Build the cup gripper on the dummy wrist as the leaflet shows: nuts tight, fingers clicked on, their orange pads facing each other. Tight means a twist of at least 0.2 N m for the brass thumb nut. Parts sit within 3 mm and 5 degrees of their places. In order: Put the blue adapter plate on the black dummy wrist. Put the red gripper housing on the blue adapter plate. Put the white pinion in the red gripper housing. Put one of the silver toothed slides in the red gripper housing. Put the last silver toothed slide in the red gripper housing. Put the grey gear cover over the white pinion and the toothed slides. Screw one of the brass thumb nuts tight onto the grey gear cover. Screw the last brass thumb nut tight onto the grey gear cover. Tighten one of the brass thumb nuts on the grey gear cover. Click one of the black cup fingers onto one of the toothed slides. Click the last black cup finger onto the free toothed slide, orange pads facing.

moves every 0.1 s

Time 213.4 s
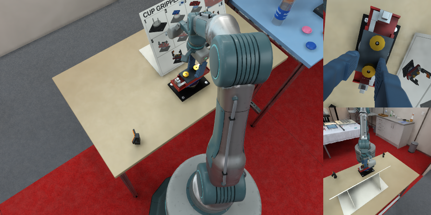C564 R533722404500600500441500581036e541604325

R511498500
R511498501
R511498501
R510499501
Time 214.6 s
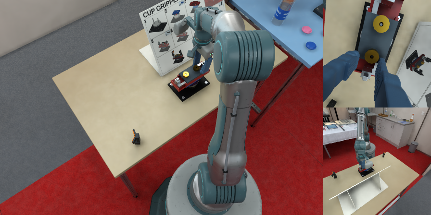C564 R539722409500600500442500581036e543606329

R499499500
hold
hold
hold
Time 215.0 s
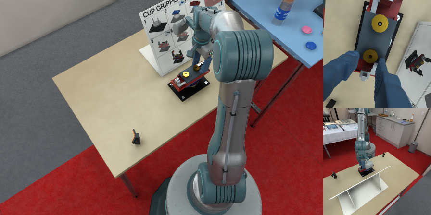C564 R539722409501600500442501581036e543606329

R494500494500500500495
R489501490
R490500491
hold
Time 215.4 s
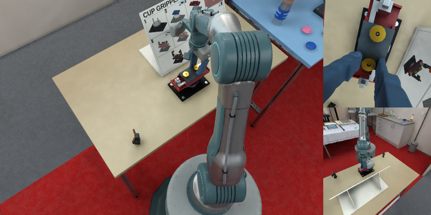C564 R536722407501600499442501581031e542605328

hold
hold
hold
hold
R495498495501500500505
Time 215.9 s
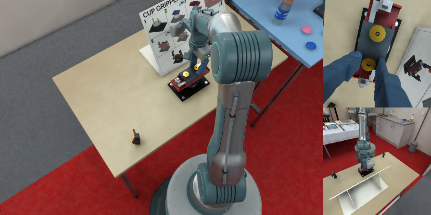C564 R536722407500600499442501581031e542605328

R490497491
R493497488
R501498490
R506498495
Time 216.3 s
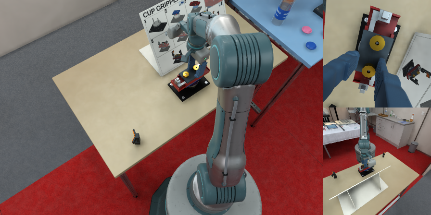C564 R533722404500600501441500581036e541604325

R508498498
R510498499499500500500
R511499500
R511499500
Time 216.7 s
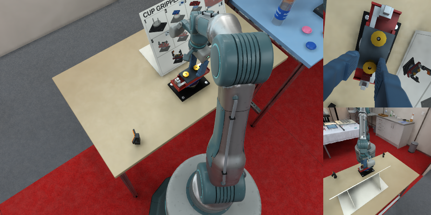C564 R535722405500600501441499581036e542604325

R511499501
R511499500
R511499500
R511500500
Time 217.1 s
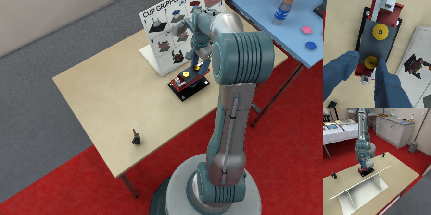C564 R537721407500600501442499581036e543604326

R511500500
R506500501
R498500500
R486500493
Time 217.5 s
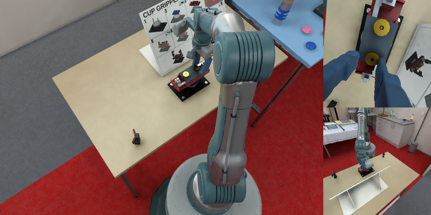C564 R538721408500600500442500581036e543605327

R477500485
R483500484
R496499488
R505499495
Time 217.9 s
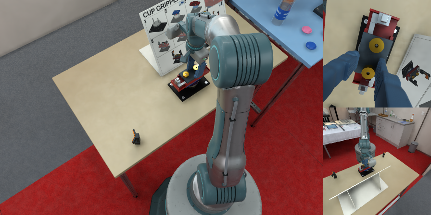C564 R532722403500600501441500581036e541604324

R508498497
R511498499
R512498501
R513499501
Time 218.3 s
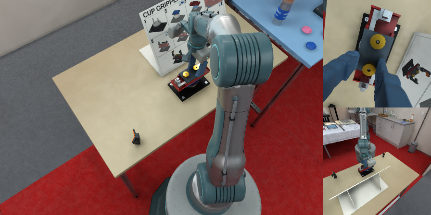C564 R534721404500600501441499581036e541604325

R512499500
R513500500
R513500500
R513500500
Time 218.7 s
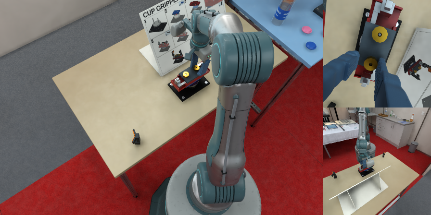C564 R536721406499600501441499581036e542604326

R512500500
R508500502
R503499503499500499495
R498500499
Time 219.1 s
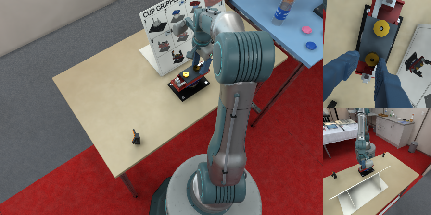C564 R538721407500600500442500581036e543605327

R493501496
R493501495
hold
hold
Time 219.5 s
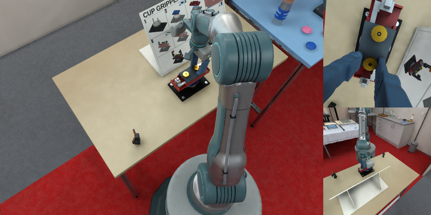C564 R536722406500600500442500581031e542605327

hold
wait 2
R501499498500501500469
R502500496
R502500495500501500500
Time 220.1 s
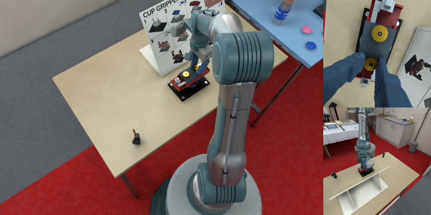C564 R536722406500600500442500582025e542605327

R502500495500502500500
R503500495500507500500
R503500495499513500500
R504500495499517500500
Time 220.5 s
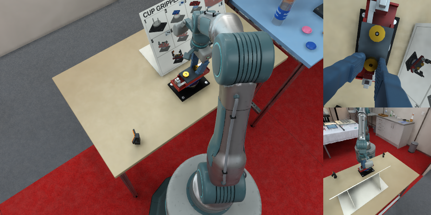C564 R536722406499600501451499587025e542604326

R504500495499518499500
R504500495499512499500
hold
hold
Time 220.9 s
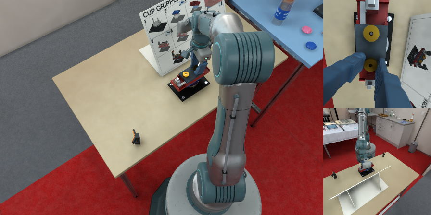C564 R537722406499600501463499593025e542604326

R502500497499501499515
R501501500499500499511
R499500502499494499500
R498499502499487500500
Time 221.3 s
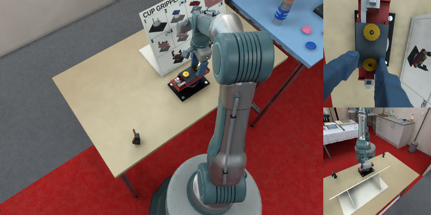C564 R537722407500600500458500591036e542605327

R497498501499483500500
R496498497500483500500
R490499493500488500500
R483499488
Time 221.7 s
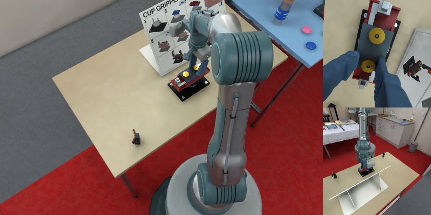C564 R534722406500600500441500581036e542605327

R478499484
R477498482
R480497484
R485498488500499500495
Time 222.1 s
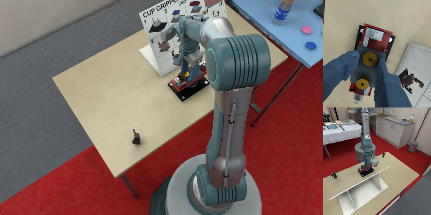C564 R525722400500600500441500581036e539603323

R493500492500494500500
R498501493500490500467
R501500494500491500500
R501498497
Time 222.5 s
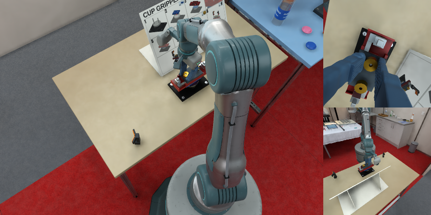C564 R525722398500600501433500574025e538602321

R502498496
R504498495499501500500
R504498495499507500500
R505499495499514500500
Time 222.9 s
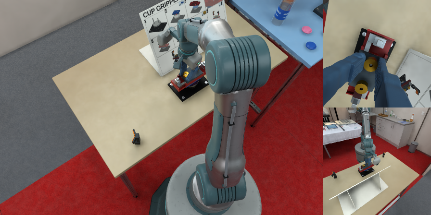C564 R525722398500600501437499577024e538602321

R505499495499518500500
R504499495499517500500
R504499495499512499500
hold
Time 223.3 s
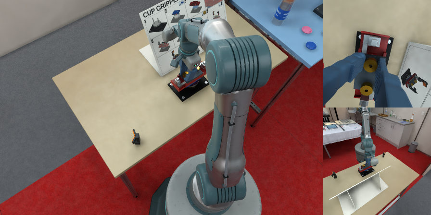C564 R525722398500600501452499588025e539602320

hold
hold
R503499497499501499514
R502498499499501499509
hold
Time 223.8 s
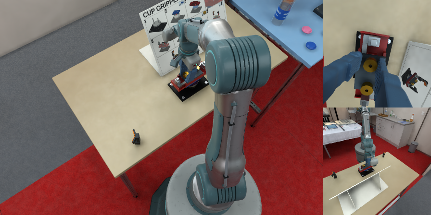C564 R525722398500600501452499588038e538602321

R501499499499501500500
hold
hold
hold
hold
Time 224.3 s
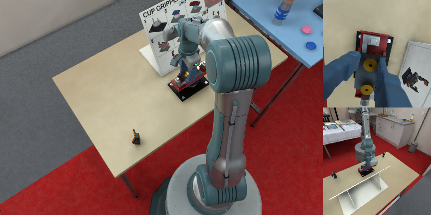C564 R525722398500600500453500588034e538602321

R500499499
R499498500
R499493500
R500487500
R505479501500498500500
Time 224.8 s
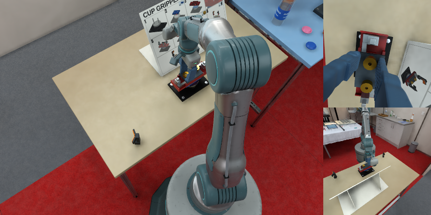C564 R525720398500600500453500588034e538602321

R513475503500495500505
R527479508500490500500
R540487512500486500500
R554496516500480500500
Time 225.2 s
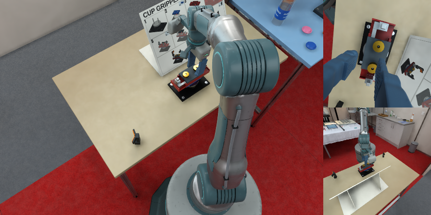C564 R534713401500600500442500582039e542601319

R562500518500475500500
R564501518500471499500
R562499517500469499500
R562497517501468499500
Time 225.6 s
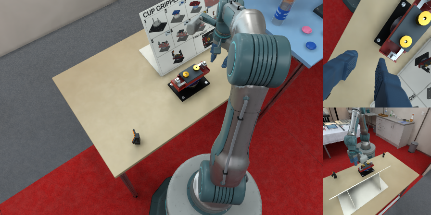C564 R559713409499600499416500554039e550604325

R564497518501467499500
R564499519500468499500
R562502519500469499500
R556508517500473499500
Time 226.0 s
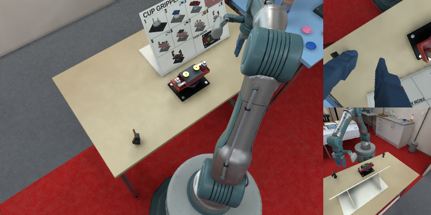C564 R581712415499600500402499518039e561609333

R550514514501477499500
R542521512501482499500
R534524511501485499500
R522521507500490499500
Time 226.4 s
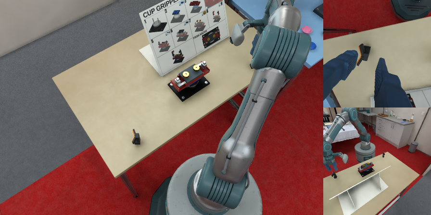C564 R603720422499600500401499485039e570617341

R512513504500494499500
R504505501
R501500499501499499500
hold
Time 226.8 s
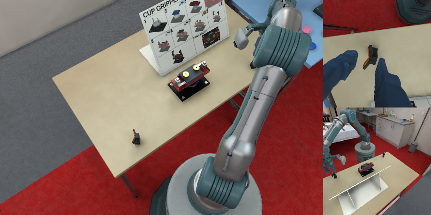C564 R606724423500600500402499479039e572620344

hold
hold
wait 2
R498498499
hold
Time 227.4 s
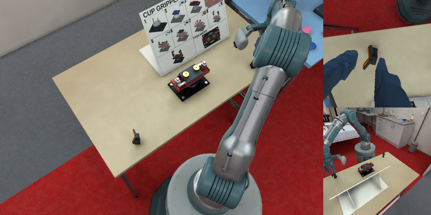C564 R606724423500600500402500479039e572620343

hold
hold
R500502498
R500506498
R500509498
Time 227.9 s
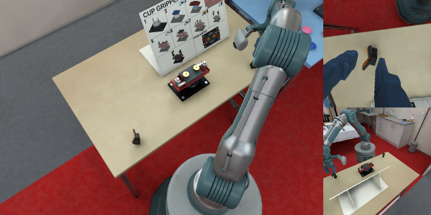C564 R606726423500600500402500479039e572620344

R500510498
R500511498
R500513499
R499512500
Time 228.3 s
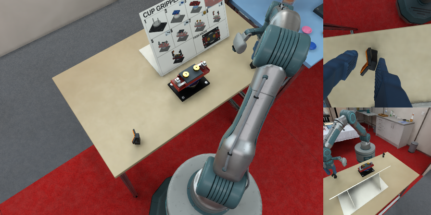C564 R606730423500600500402500479039e573622345

R499510500
R499506499
R500504498500500500462
R501501499
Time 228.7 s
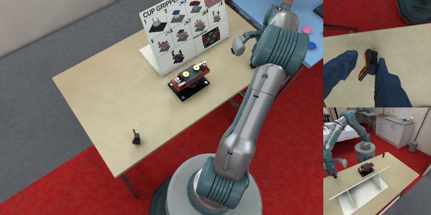C564 R606734423500600500402500479038e573623347

R502499499
hold
hold
hold
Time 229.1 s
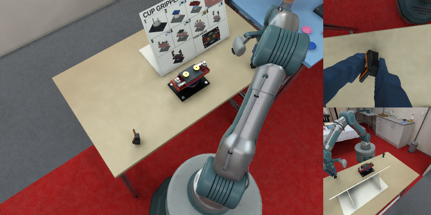C564 R607734423500600500402500479022e574623347

hold
R499496499
R498494498
R492489496
R484484492500499500500
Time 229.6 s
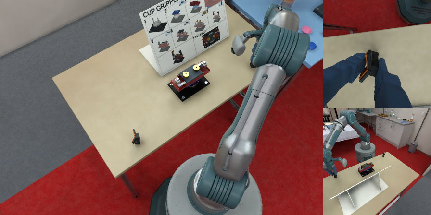C564 R605732423500600500402500479022e573622346

R469476487500497500500
R455471482500496500500
R442467477500494500500
R435466474499493500500
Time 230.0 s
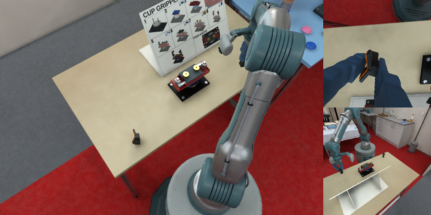C564 R590723417501600501403501474022e563612337

R434466472499491501500
R436467472499490501500
R437468473499489501500
R436469473499488501500
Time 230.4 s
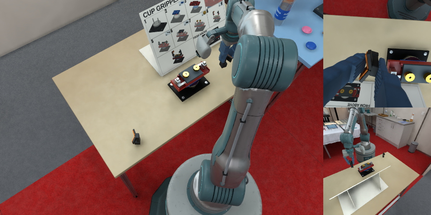C564 R561708405501600500408501460022e551602322

R437473473499488501500
R439477472499489501500
R439484472499491501500
R439491474499492501500
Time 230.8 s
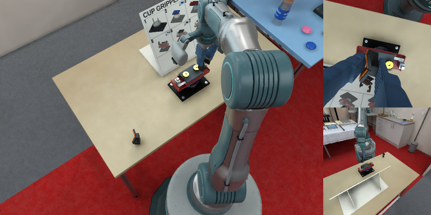C564 R539701396501600500414501448022e544598309

R445499477499493501500
R453504481500494501500
R464508486500496502500
R473509489500497501500
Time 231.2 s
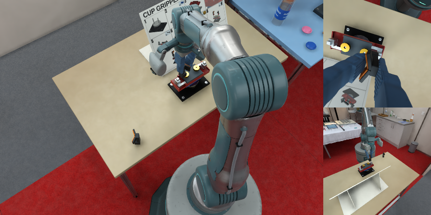C564 R519703388501600500419500441022e540597305

R485507493
R493503497
R498501499500500501500
R500500499
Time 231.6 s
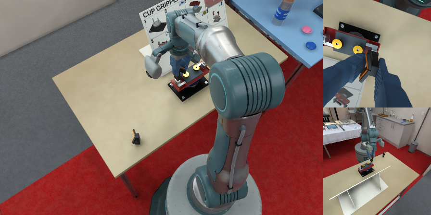C564 R516705387500600500420500440022e538597305

hold
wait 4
R501499499
hold
hold
